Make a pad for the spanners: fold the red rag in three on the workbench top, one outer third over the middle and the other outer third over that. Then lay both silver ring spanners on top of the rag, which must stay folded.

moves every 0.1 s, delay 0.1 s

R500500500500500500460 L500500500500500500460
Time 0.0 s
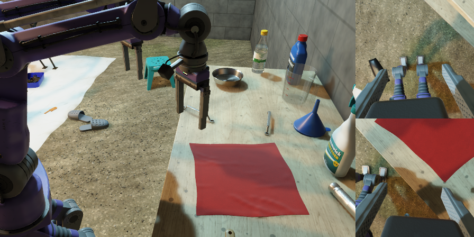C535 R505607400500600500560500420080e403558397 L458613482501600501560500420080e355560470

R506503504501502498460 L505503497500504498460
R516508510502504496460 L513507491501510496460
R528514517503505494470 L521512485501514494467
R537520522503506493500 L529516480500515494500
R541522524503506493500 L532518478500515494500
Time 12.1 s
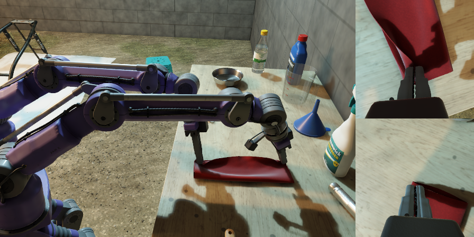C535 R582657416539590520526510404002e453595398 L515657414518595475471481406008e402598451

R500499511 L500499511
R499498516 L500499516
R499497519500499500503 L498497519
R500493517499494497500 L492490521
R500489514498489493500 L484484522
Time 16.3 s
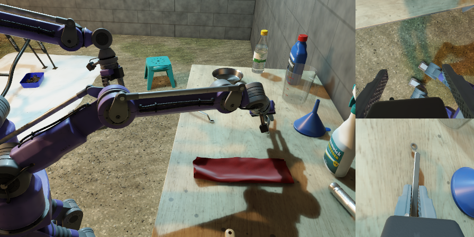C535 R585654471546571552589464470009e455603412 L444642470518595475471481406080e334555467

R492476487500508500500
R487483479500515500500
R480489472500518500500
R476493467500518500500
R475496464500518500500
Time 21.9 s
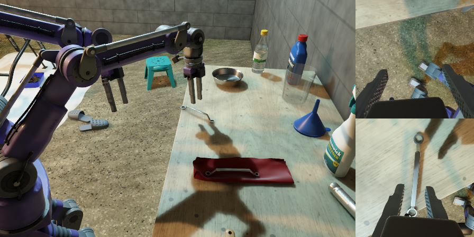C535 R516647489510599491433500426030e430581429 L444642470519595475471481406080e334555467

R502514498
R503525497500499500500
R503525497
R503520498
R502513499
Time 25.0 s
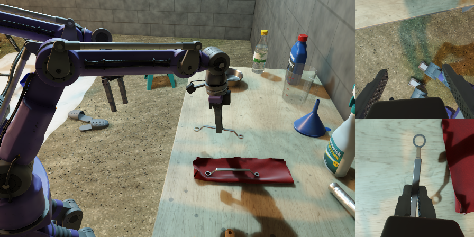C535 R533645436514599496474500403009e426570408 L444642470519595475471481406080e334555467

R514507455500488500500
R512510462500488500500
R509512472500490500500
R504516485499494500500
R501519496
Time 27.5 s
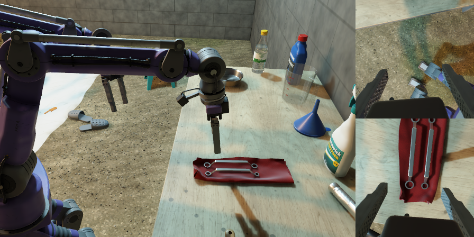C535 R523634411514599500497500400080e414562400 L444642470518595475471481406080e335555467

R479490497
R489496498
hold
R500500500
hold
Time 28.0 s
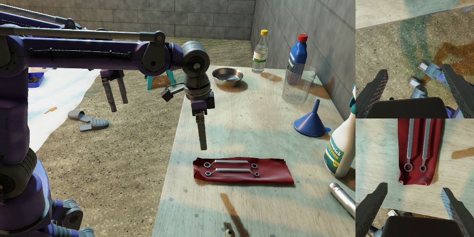C535 R516630410514599500497500400080e404558399 L444642470518595475471481406080e334555467

hold
hold
hold
hold
hold
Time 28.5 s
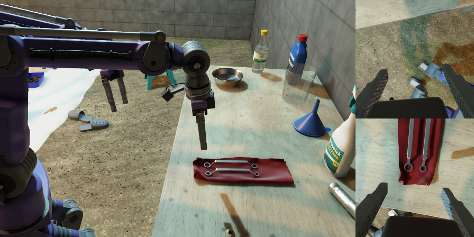C535 R516630410514599500497500400080e404558399 L444642470519595475471481406080e334555467

hold
hold
hold
hold
hold
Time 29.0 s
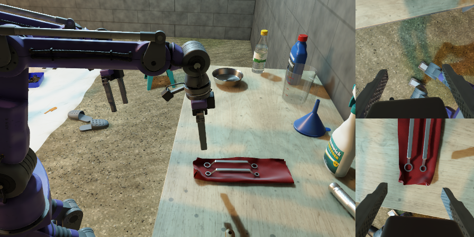C535 R516630410514599500497500400080e404558399 L444642470519595475471481406080e334555467

done
